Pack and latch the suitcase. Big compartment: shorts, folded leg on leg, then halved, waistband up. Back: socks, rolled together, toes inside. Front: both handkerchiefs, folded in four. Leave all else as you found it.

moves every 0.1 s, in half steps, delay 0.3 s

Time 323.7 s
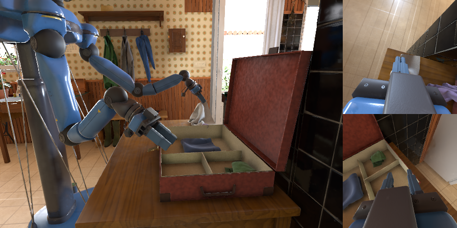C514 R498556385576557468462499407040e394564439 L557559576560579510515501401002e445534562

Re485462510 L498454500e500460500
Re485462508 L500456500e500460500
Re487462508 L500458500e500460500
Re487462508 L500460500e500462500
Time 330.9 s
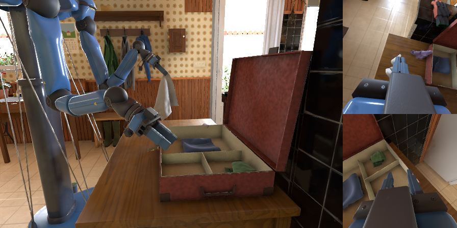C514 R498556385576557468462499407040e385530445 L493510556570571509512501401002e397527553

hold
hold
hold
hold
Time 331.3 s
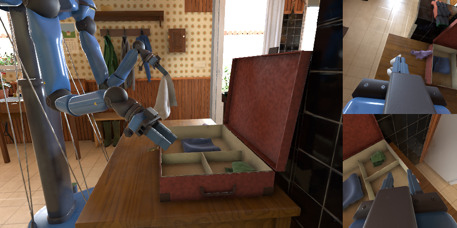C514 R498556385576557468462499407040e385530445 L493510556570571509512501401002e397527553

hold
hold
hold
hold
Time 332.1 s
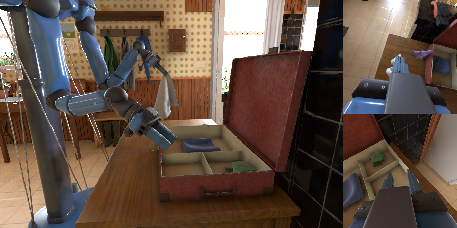C514 R498556385576557468462499407040e385530445 L493510556570571509512501401002e397527553

hold
hold
hold
hold
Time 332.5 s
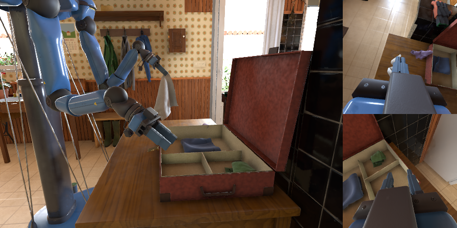C514 R498556385576557468462499407040e385530445 L493510556570571509512501401002e397527553

hold
hold
hold
hold
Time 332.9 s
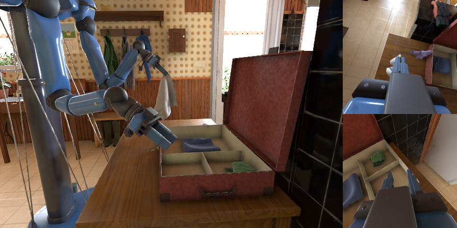C514 R498556385576557468462499407040e385530445 L493510556570571509512501401002e397527553

hold
hold
hold
hold
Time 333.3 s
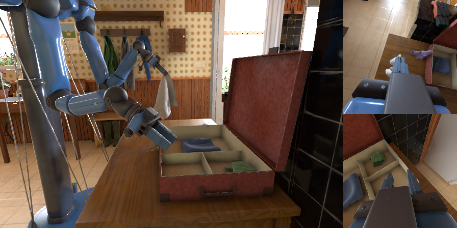C514 R498556385576557468462499407040e385530445 L493510556570571509512501401002e397527553

hold
L494498489500502500500
L490498477500504500500
L485498470500504500500
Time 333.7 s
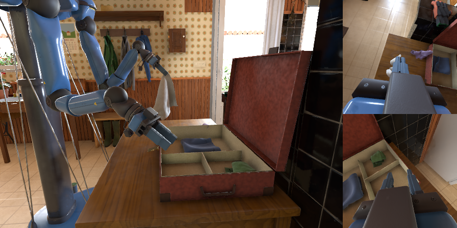C514 R498556385576557468462499407040e385530445 L493510556570571509512501401002e397527553

L482498464500506500500
L482496460500506500500
L483496458500506500500
L482498460500508500500
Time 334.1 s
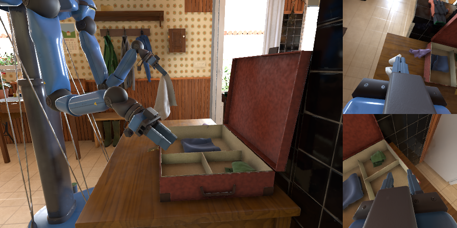C514 R498556385576557468462499407040e385530445 L491510552570571508510501400002e395528553

L482498460500508500500
L482498460498508500500
L484498460498506500500
L484498462500506500500
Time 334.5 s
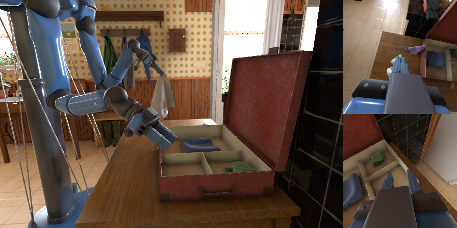C514 R498556385576557468462499407040e385530445 L487510543570571504505501400002e393528551

L484498462500506500500
L486498460500508500500
L486500460500508500500
L484502460500506500500
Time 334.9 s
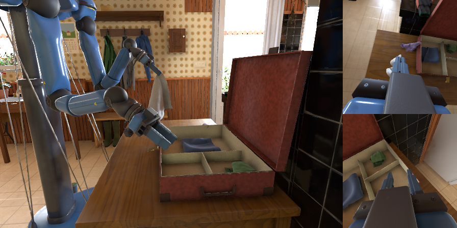C514 R498556385576557468462499407040e385530445 L483509534570571501500501400002e391528550

L484502460500506500500
L484502460500506500500
L484502460498506500500
L484502462500506500500
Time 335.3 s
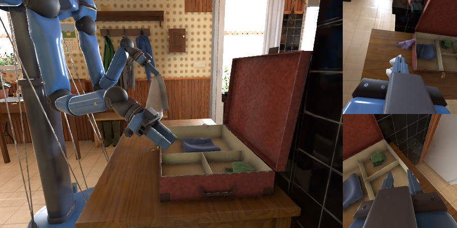C514 R498556385576557468462499407040e385530445 L480509525570571497495501400002e390528548

L484502462500506500500
L484502460500506500500
L484500460500506500500
L487500468498506500500
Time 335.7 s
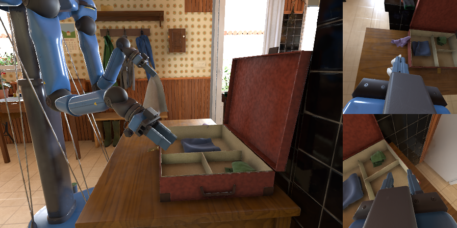C514 R498556385576557468462499407040e385530445 L477510516570571494491501400002e389528547

L493502479
L496502490500502500500
hold
hold
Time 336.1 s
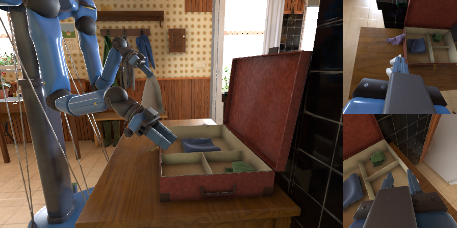C514 R498556385576557468462499407040e385530445 L473510508570571491487501401002e389528545

hold
hold
hold
hold
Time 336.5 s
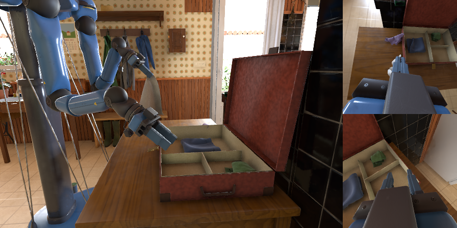C514 R498556385576557468462499407040e385530445 L473511507570571491486501401002e389528545

hold
hold
hold
hold
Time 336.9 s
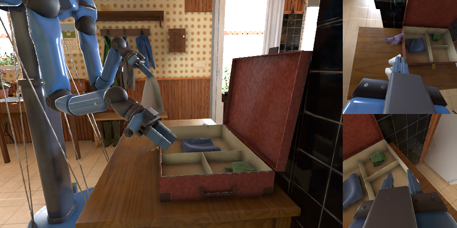C514 R498556385576557468462499407040e385530445 L473511507570571491486501401002e389528545

hold
hold
hold
hold
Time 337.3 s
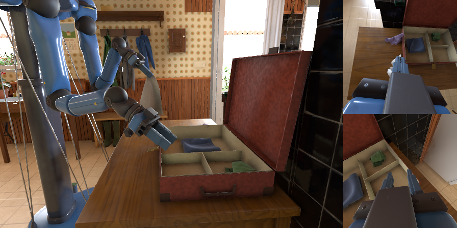C514 R498556385576557468462499407040e385530445 L473511507570571491486501401002e389528545

hold
hold
hold
hold
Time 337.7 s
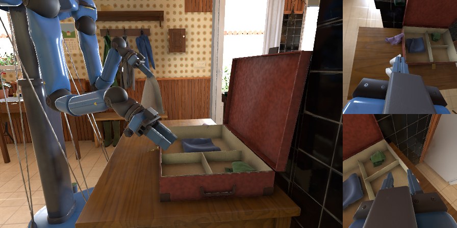C514 R498556385576557468462499407040e385530445 L473511507570571491486501401002e389528545

hold
hold
hold
hold
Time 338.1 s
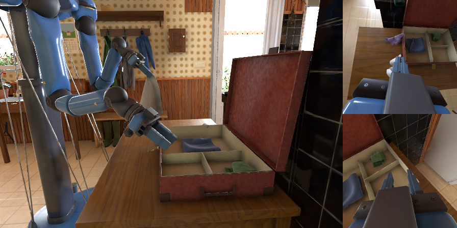C514 R498556385576557468462499407040e385530445 L473511507570571491486501401002e389528545

hold
hold
hold
hold
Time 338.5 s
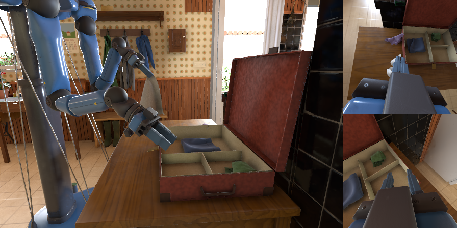C514 R498556385576557468462499407040e385530445 L473511507570571491486501401002e389528545

hold
hold
hold
hold
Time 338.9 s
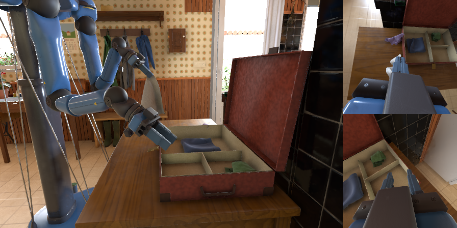C514 R498556385576557468462499407040e385530445 L473511507570571491486501401002e389528545

hold
hold
hold
hold
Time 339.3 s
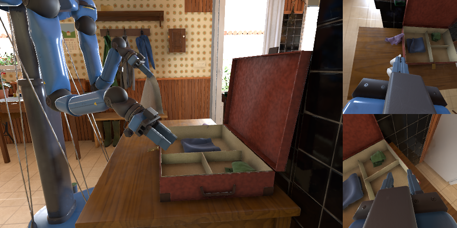C514 R498556385576557468462499407040e385530445 L473511507570571491486501401002e389528545

hold
hold
hold
hold
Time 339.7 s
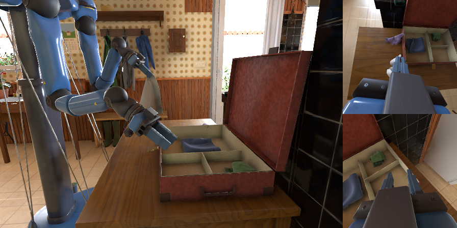C514 R498556385576557468462499407040e385530445 L473511507570571491486501401002e389528545

hold
hold
hold
hold
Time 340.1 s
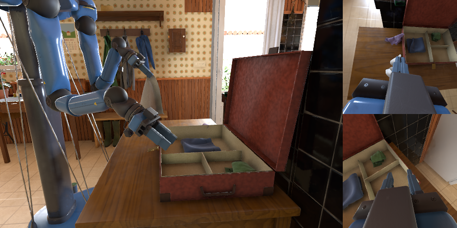C514 R498556385576557468462499407040e385530445 L473511507570571491486501401002e389528545

hold
hold
hold
hold
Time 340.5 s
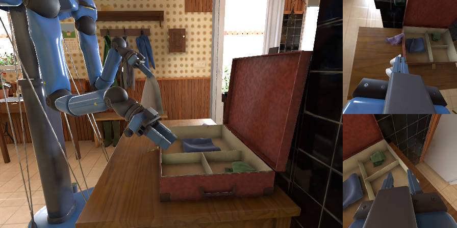C514 R498556385576557468462499407040e385530445 L473511507570571491486501401002e389528545

hold
R498500512507502505510
R498502529516506510500
R498502541523508515500
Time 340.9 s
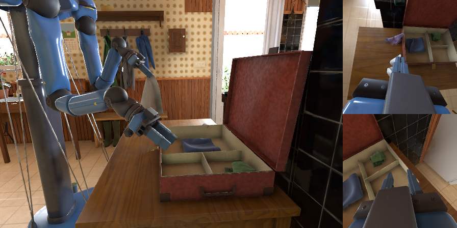C514 R498556385576557468462499407040e385530445 L473511507570571491486501401002e389528545

R495502547527508518500
R493502550527510518500
R494502552527510518500
R494504552529510520500
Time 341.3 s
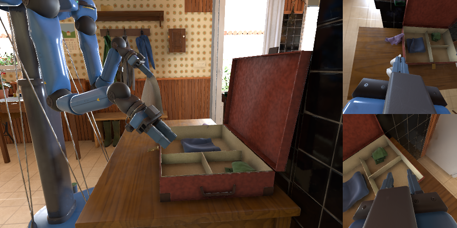C514 R497557390570565472458506409043e386530444 L473510507570571491486501401002e389528545

R494502554529510520500
R494500554529510520500
R494500554529510520500
R494500554529508518500
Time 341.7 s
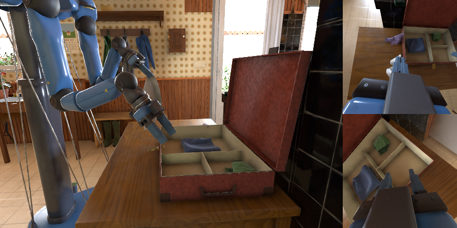C514 R495558401558579482450518415050e390529443 L473510507570571491486501401002e389528545

R496500553529508518500
R494500554529510520500
R494498556529510520500
R494498554529510520500
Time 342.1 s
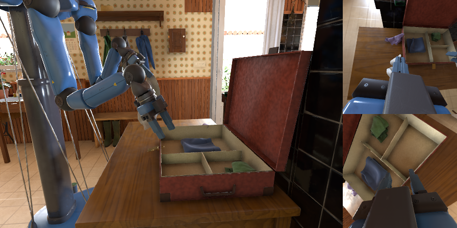C514 R494558413545589497440527424050e396528442 L473511507570571491486501401002e389528545

R496498553529510518500
R494498556529508518500
R494496554527508518500
R494496552527510520500
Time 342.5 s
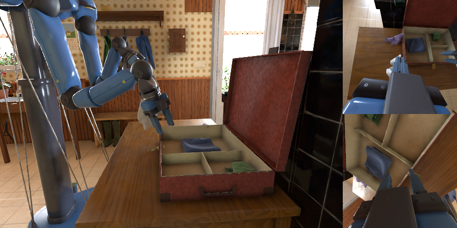C514 R492558425532594514430533436050e402527440 L473511507570571491486501401002e389528545

R494494554529510520500
R494496556529510518500
R496496555529510518500
R496494553529510518500
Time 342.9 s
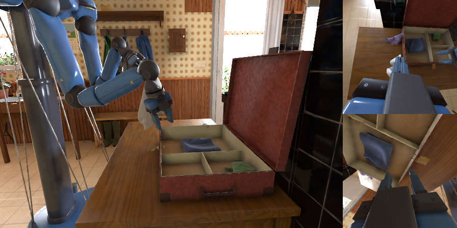C514 R491557437520593532421534449050e406526440 L473511507570571491486501401002e389528545

R496494553529510518500
R496494553529510520500
R496494553529510520500
R496492553529510518500
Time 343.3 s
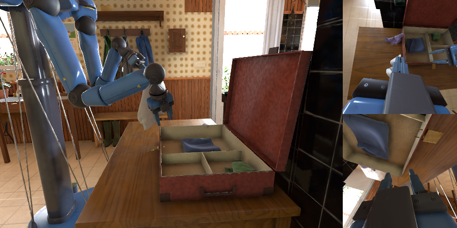C514 R490556450510586550413532463050e409525440 L473511507570571491486501401002e389528545

R496492553529510518500
R496492553529510518500
R498492553529510518500
R498492553527510518500
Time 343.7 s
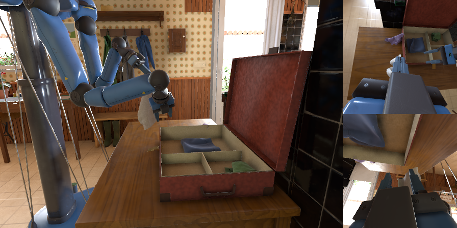C514 R488555462502574567406525476050e411524440 L473511507570571491486501401002e389528545

R498490551527510518500
R498490551529510518500
R498490551529510518500
R498492541523508515500
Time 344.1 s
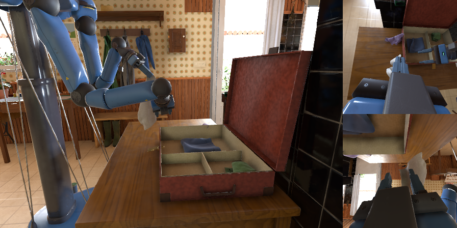C514 R488553474498558581402515488050e411524441 L473511507570571491486501401002e389528545

R498496525516506510500
R498498512
hold
hold
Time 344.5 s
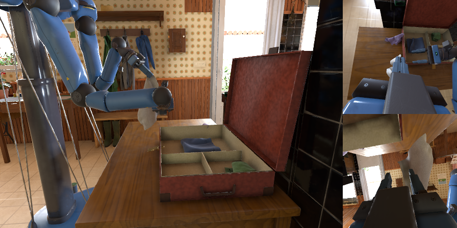C514 R487551484498541591400503496050e410525442 L473511507570571491486501401002e389528545

hold
R499502506
R500506514
R499510522
R500510526
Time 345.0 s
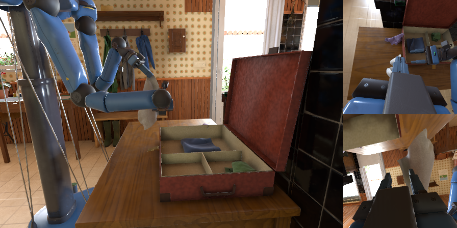C514 R487551486498538593400501498050e410525443 L473511507570571491486501401002e389528545

R498510527
R500510526
R499508520
R500506514
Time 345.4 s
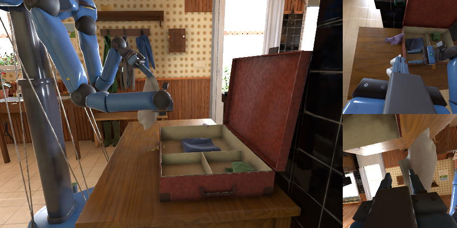C514 R487553491498538593400501498050e409525444 L473511507570571491486501401002e389528545

hold
hold
hold
R499502506502498500492
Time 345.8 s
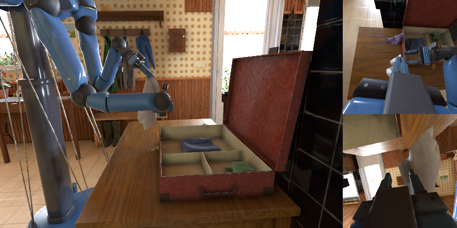C514 R487555495498538593400501498050e409525445 L473511507570571491486501401002e389528545

R498506514502496500500
R499508520502494502500
R500508524504494501500
R500510524504494499500
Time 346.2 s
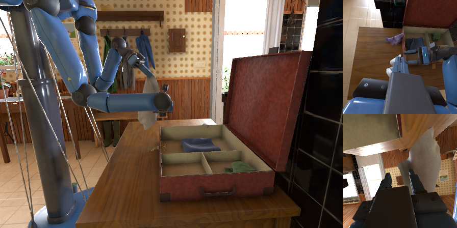C514 R487556496497537593400501497050e409525445 L473510507570571491486501401002e389528545

R500510524502492500500
R500510524502492500500
R502510524504494499500
R502510524504494499500
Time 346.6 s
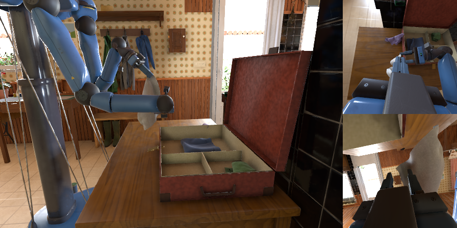C514 R486558501493535593400501492042e412524446 L473511507570571491486501401002e389528545

R500510524504494501500
R499508520502494502500
R500504514
R499502506500498500500
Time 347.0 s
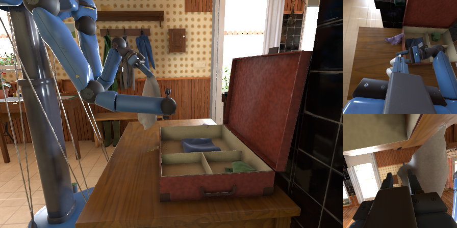C514 R487560507487532594401501486042e417523448 L473511507570571491486501401002e389528545

hold
hold
R500500498500500500460
R500500500500500500460
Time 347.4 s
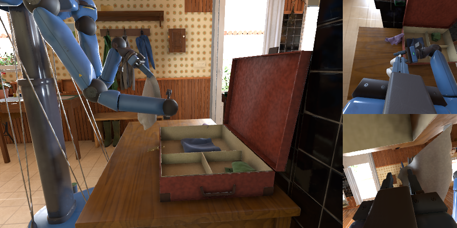C514 R486561509485531594401501484042e419521449 L473511507570571491486501401002e389528545

R500500500500500500460
R500498500500500500462
hold
hold
hold
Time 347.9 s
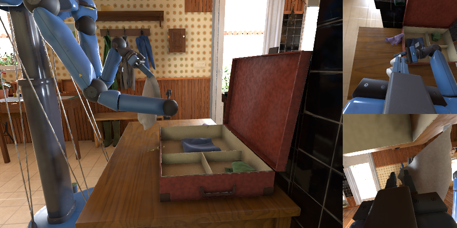C514 R486561509485531594401501484017e419521449 L473511507570571491486501401002e389528545

hold
hold
hold
hold
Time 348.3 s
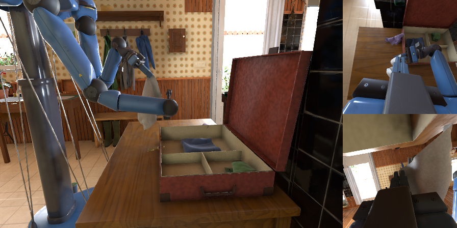C514 R487561509485531594401501484006e419521449 L473511507570571491486501401002e389528545

R500500500
hold
hold
hold
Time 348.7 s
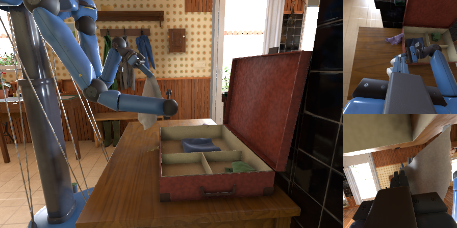C514 R486561509485531594401501484006e419521449 L473511507570571491486501401002e389528545

hold
R502498500493502497500 L502502512
R506498497487504494500 L508504527500498500500
R510496496480506491500 L512508541500496498500
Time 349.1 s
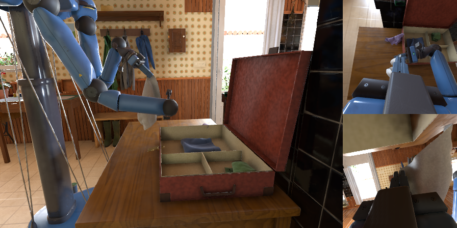C514 R487561509485531594401501484006e419521449 L473511507570571491486501401002e389528545

R512496496476508490500 L514508549500496498500
R514496496476508490500 L514508552500496498500
R514496496476508490500 L516508550502496498500
R512494496474508490500 L516512548502496498500
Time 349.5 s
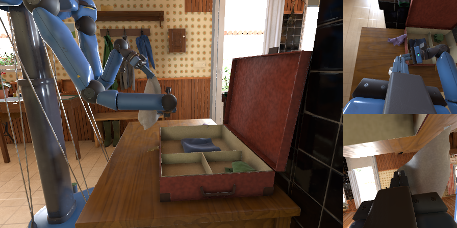C514 R488561509490542590401504487006e417522449 L475512513571570492488501401002e387529547

R512492498474508490500 L518514548500496498500
R512490500474508490500 L518516548500496498500
R510488498474508490500 L518516550500496498500
R510488498474508490500 L519516548500496498500
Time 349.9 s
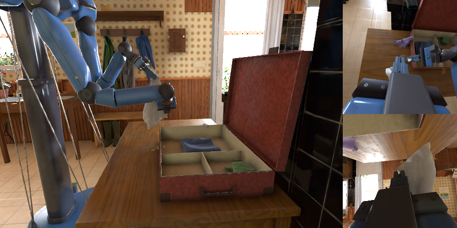C514 R491560508499559580401510492006e413524450 L478515525572570494490501400002e384529551

R510488500474508490500 L519516546500496498500
R510486502474508490500 L519518546502496498500
R510484502474508488500 L521520545502494498500
R509484505474508488500 L521524543500494498500
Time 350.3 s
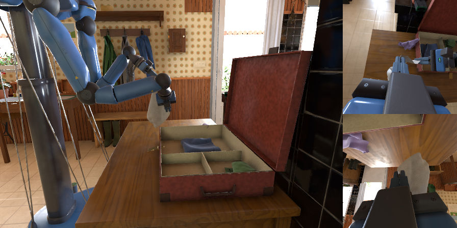C514 R494557508509574567402517495006e411524452 L483518535573569496493501400002e381530553

R507484507474508490500 L521524541499496496500
R507482507474508490500 L521524541499496496500
R509480507474508490500 L523526541500496498500
R509480509474508490500 L522528539502496498500
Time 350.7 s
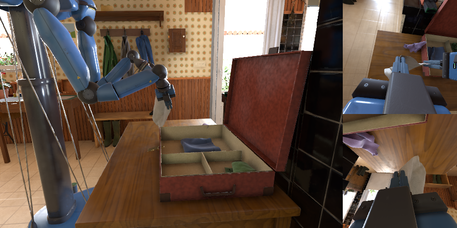C514 R496554508520584550403525497006e411524455 L487523545574567498497501400002e379530554

R508478513474508490500 L522528537502496498500
R506476515474508488500 L523528533500496498500
R505476517472508488500 L525528531500496498500
R507476517472508490500 L523528529500496498500
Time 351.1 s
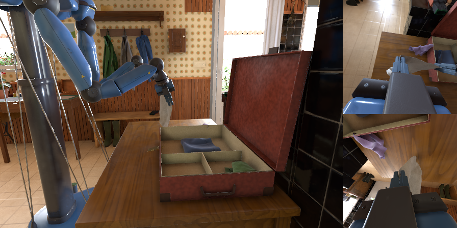C514 R498550510530590532405532497006e412523460 L492529554575566501500501400002e378530554

R505476517474508490500 L523526529500494498500
R504480514480506491500 L517520522
R502486510487504494500 L510514515
R501492504 L505506507
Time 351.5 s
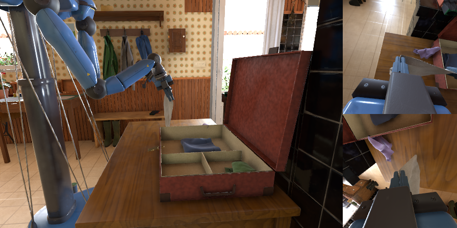C514 R499545514539592511408539496006e414521467 L497536561576565503503501400002e379530555

hold
R500500498500500500500
hold
hold
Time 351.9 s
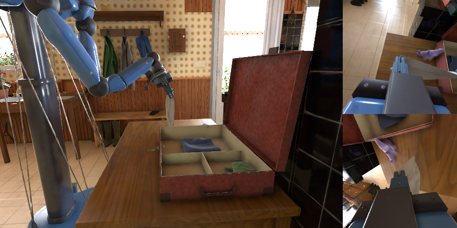C514 R500542516543590502410543495006e415519471 L500538564576565503504501400002e381530555

L500500500500498498500
hold
hold
hold
